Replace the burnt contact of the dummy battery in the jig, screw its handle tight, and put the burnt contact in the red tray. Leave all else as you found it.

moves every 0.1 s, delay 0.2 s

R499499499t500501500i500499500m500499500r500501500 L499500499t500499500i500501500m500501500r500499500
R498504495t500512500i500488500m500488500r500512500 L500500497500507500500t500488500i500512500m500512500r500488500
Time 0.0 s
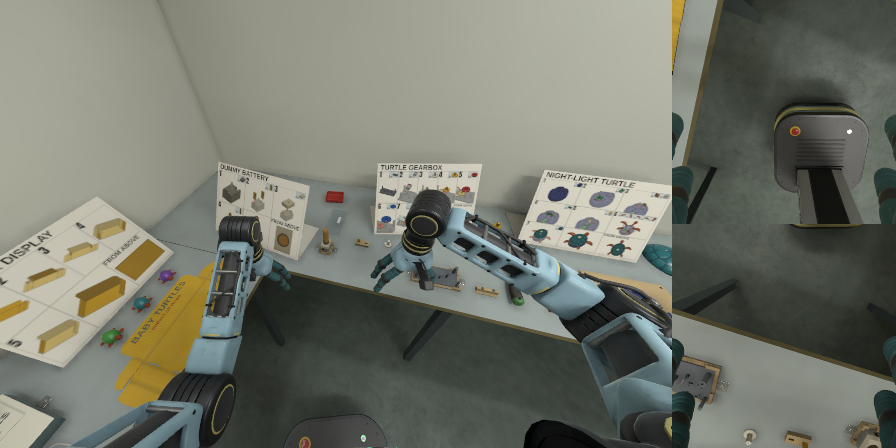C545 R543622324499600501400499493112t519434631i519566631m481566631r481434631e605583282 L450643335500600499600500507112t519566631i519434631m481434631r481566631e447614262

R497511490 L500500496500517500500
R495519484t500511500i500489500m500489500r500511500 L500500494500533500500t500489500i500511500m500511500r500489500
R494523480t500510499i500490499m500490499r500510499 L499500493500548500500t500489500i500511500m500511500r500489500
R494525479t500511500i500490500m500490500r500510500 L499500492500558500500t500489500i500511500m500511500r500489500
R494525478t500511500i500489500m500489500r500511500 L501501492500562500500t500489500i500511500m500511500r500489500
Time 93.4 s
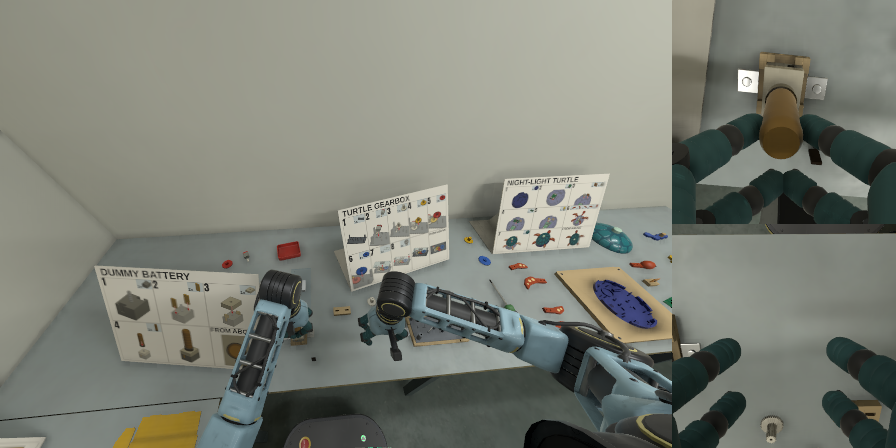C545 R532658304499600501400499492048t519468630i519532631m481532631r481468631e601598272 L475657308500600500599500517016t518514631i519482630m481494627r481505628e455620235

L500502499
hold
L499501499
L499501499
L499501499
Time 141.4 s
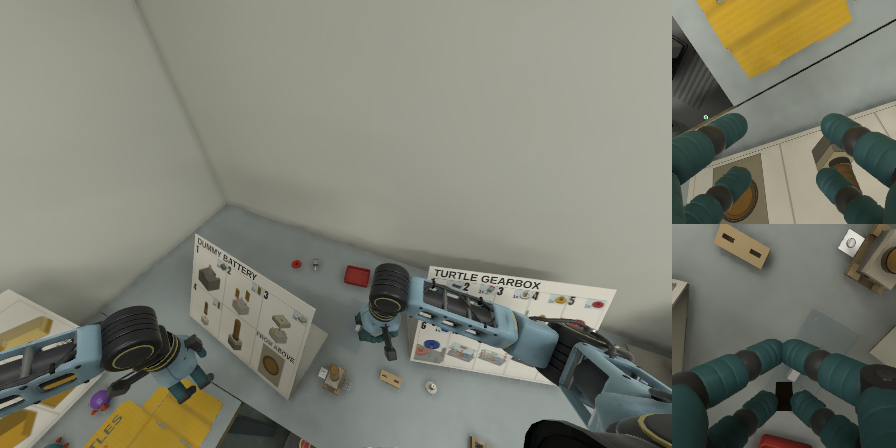C545 R527647302499600501400499491000t519493629i519505628m481511630r481488631e598599275 L425643281501600500440500580041t519529631i519471631m481472631r481529631e375558234

hold
R499500509502503501500
R498502521503506502500
R496503538505509503500
R495504550505510503500
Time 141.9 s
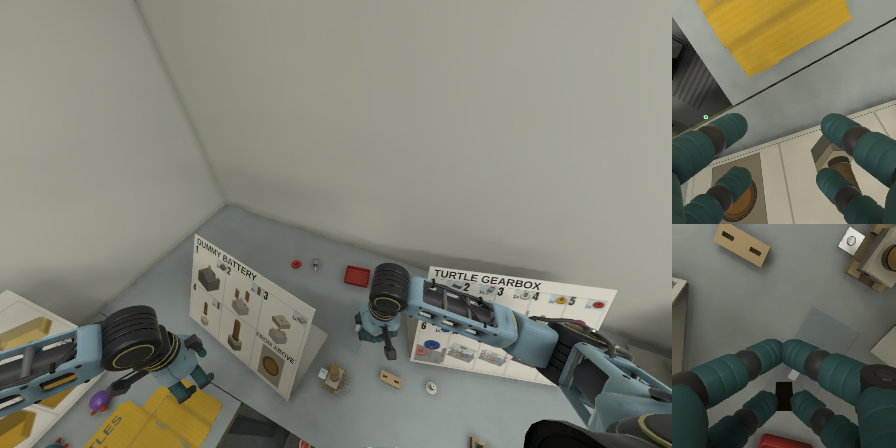C545 R526647304499600502400499493000t519493629i519505628m481511630r481488631e597599276 L425643281501600500440500580041t519529631i519471631m481472631r481529631e375558233

R493505560506511503500
R491506565506511503500
R491507566507512503500
R491510565507512503500
R492516563508511503500
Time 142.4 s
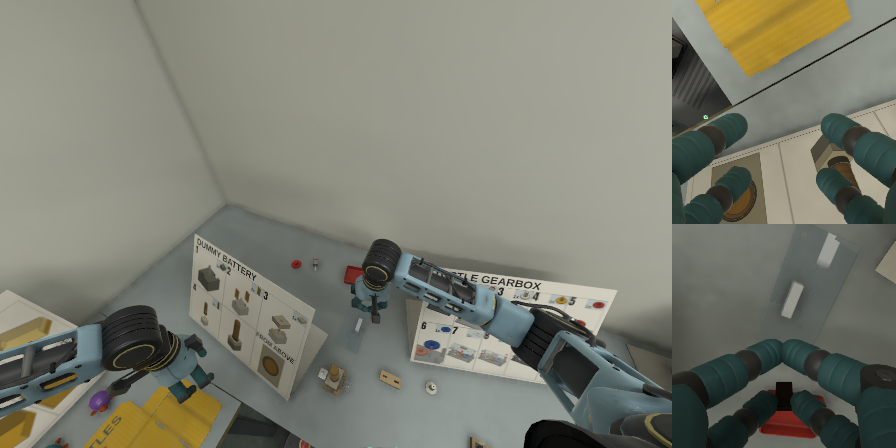C545 R523650328496599509400495508000t519493629i519505628m481511630r481488631e588599283 L425643281501600500440500580041t519529631i519471631m481472631r481529631e375558233

R493523557508511504500
R495531542507509503500
R498535526506507503500
R500533511
R501527503503502501500
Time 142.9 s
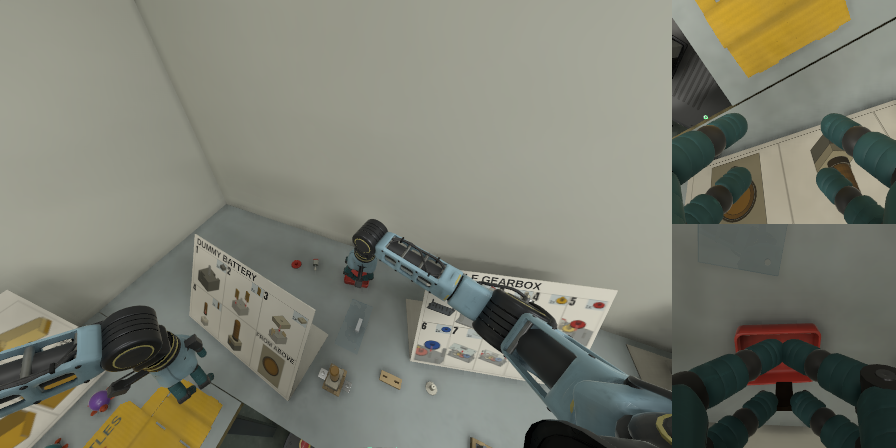C545 R520660352494598518403489524000t519493629i519505628m481511630r481488631e576599288 L426643280501600500440500580041t519529631i519471631m481472631r481529631e375558233

R501516499
hold
hold
R501500499
hold
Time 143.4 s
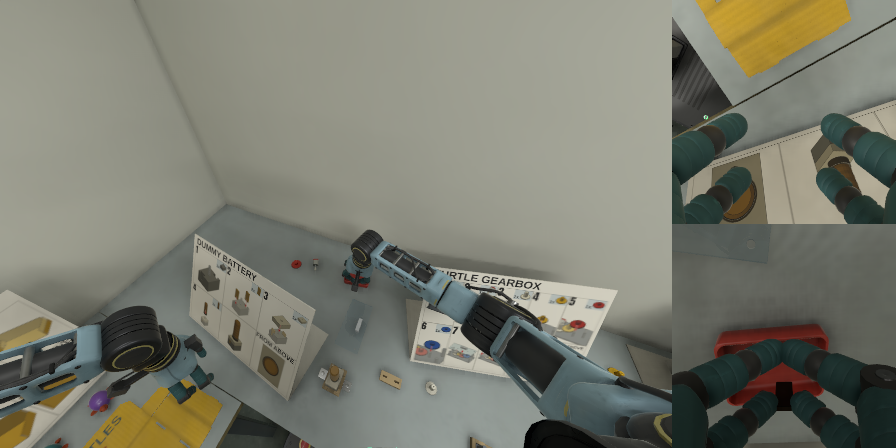C545 R520668355493597521404488526000t519493629i519505628m481511630r481488631e574601287 L425643281501600500440500580041t519529631i519471631m481472631r481529631e375558233

R501500499
R501501498
R501503498
R501505497
R502506497
R502506498
R502505499
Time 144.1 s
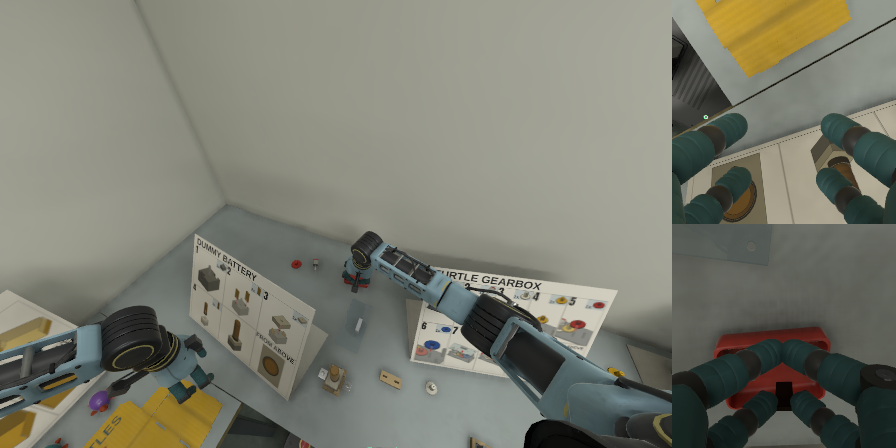C545 R520670354493597522404488526000t519493629i519505628m481511630r481488631e574601287 L425643281501600500440500580041t519529631i519471631m481472631r481529631e375558233

R501505499
R501505499
R500505499
R500505500
R500505499
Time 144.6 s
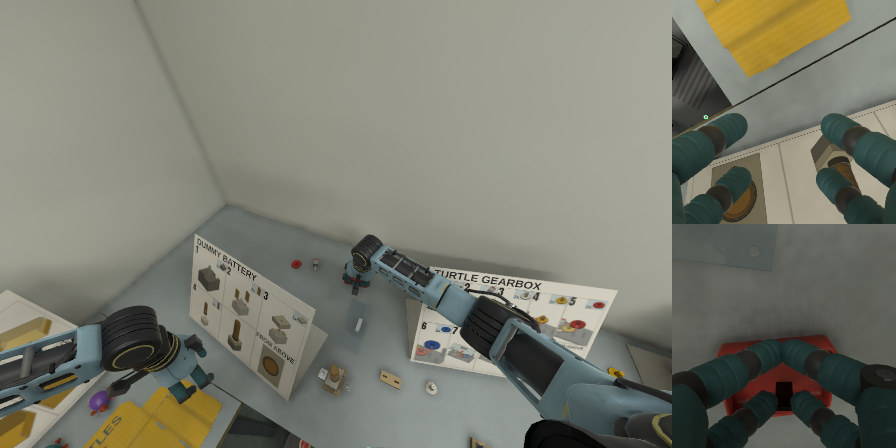C545 R520673354493597522404488526000t519493629i519505628m481511630r481488631e573602287 L425643281501600500440500580041t519529631i519471631m481472631r481529631e375558233

R501505499
R502505499
R502505499
R501504499
R501504499
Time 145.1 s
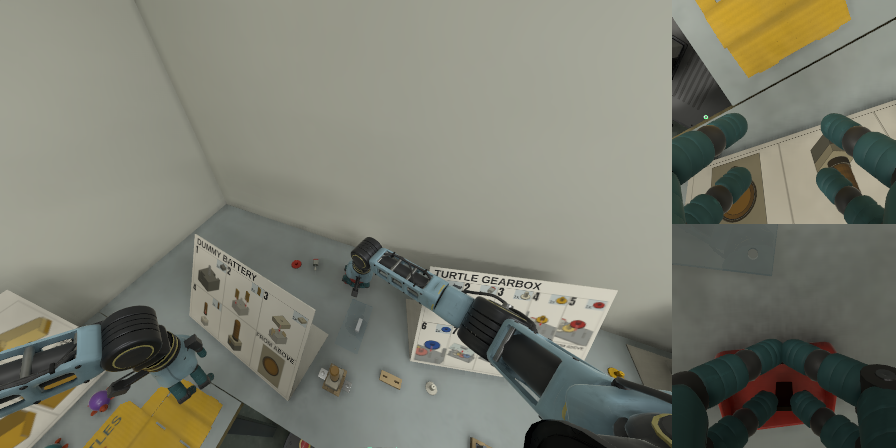C545 R520675354493597522404488526000t519493629i519505628m481511630r481488631e572602286 L425643281501600500440500580041t519529631i519471631m481472631r481529631e375558233

R501503499
R501503499
hold
hold
hold
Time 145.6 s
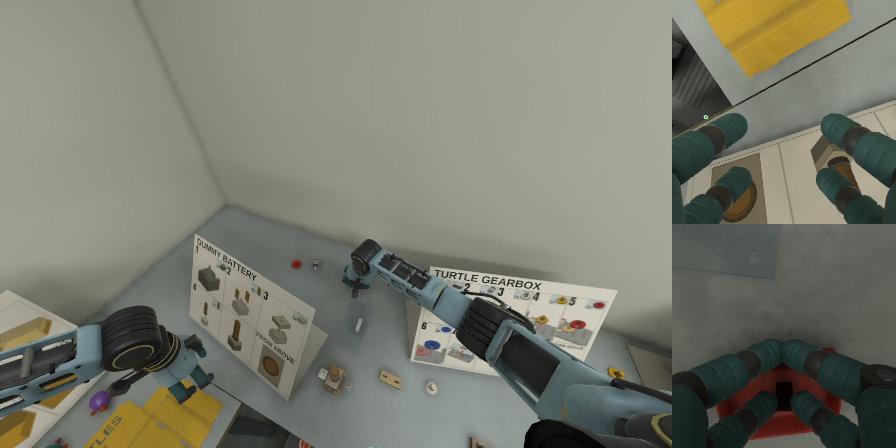C545 R520677354493597522404488526000t519493629i519505628m481511630r481488631e571603286 L425643281501600500440500580041t519529631i519471631m481472631r481529631e375558233

Rr500513494
Rt500500499i500498499m500492496r500509496
R501499500t500494501i500506501m500500499r500500499
Rt500490502i500512503m500506500r500494500
Rt500490503m500506501r500494501
Rt500494502m500506501r500494501
Ri500504501m500503501r500497501
Rt500499500m500501500r500499500
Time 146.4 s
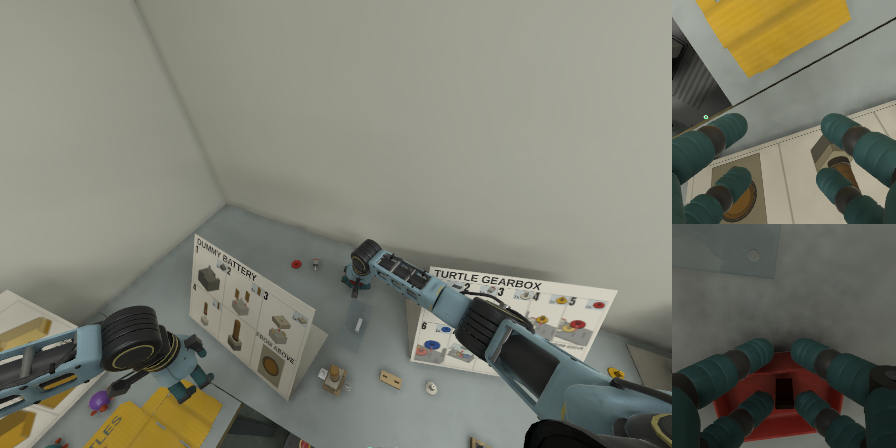C545 R520677354493597522404488526015t519484631i519515631m481516631r481484631e571602286 L425643281501600500440500580041t519529631i519471631m481472631r481529631e375558233

R501498499
R501493499
R501486498
R501478499
R501470499
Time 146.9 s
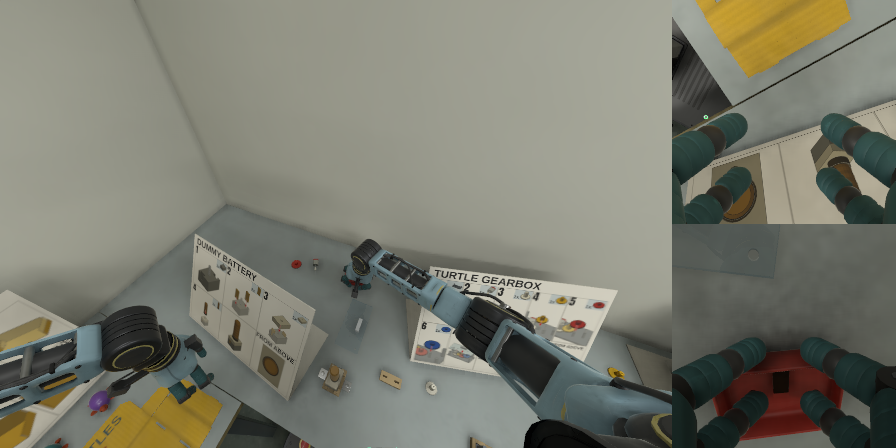C545 R520676354493597522404488526019t519482631i519517631m481518631r481482631e572602286 L425643281501600500440500580041t519529631i519471631m481472631r481529631e375558233

R500460500
R500452500
R500450499
R501454499
R501463499
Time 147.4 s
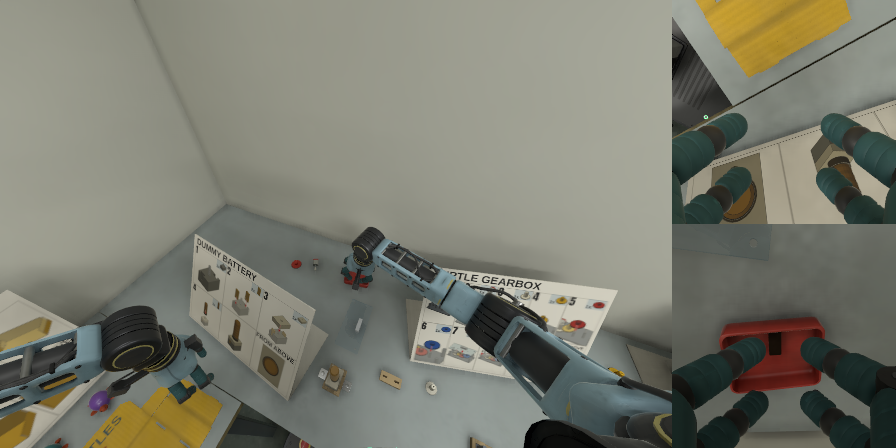C545 R520660354493597522404487526019t519482631i519517631m481518631r481482631e577599288 L425643281501600500440500580041t519529631i519471631m481472631r481529631e375558233

R502474499
R502485499
hold
hold
hold
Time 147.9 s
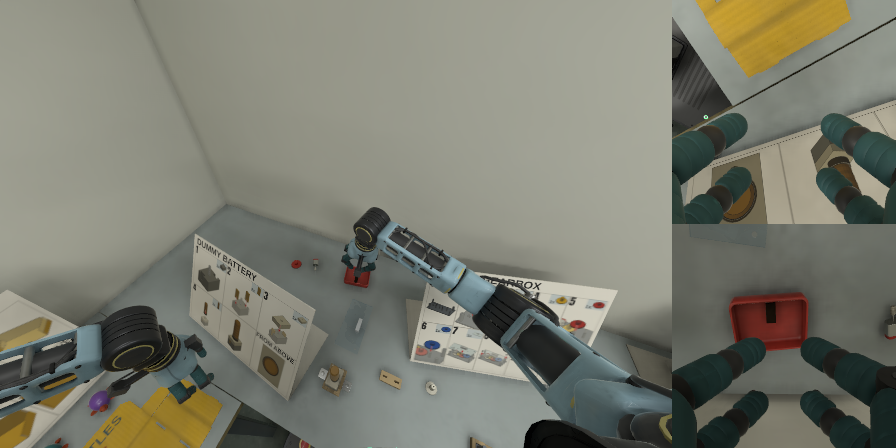C545 R520647354493597522404488526019t519482631i519517631m481518631r481482631e579597290 L425643281501600500440500580041t519529631i519471631m481472631r481529631e375558233

hold
hold
hold
hold
hold
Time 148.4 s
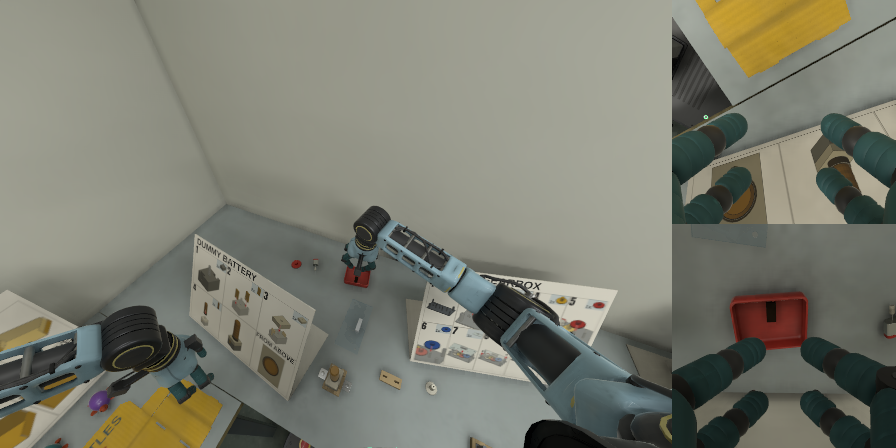C545 R520647354493597522404488526019t519482631i519517631m481518631r481482631e579597290 L425643281501600500440500580041t519529631i519471631m481472631r481529631e375558233

hold
hold
hold
hold
hold
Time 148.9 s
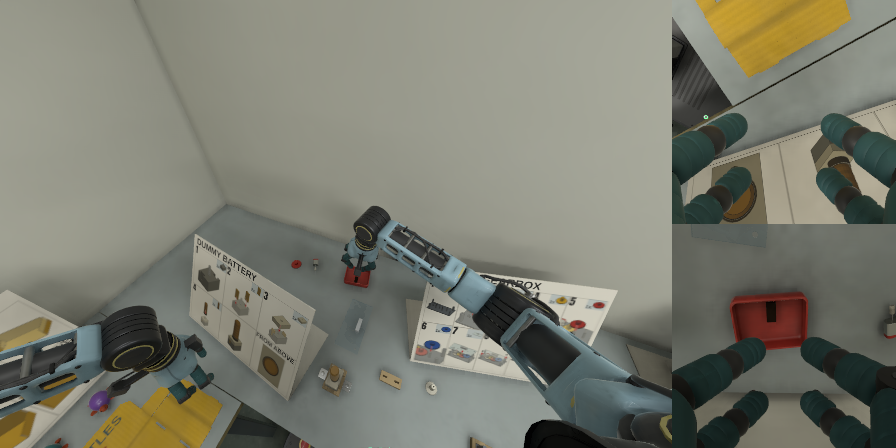C545 R520647354493597522404488526019t519482631i519517631m481518631r481482631e579597290 L425643281501600500440500580041t519529631i519471631m481472631r481529631e375558233

done
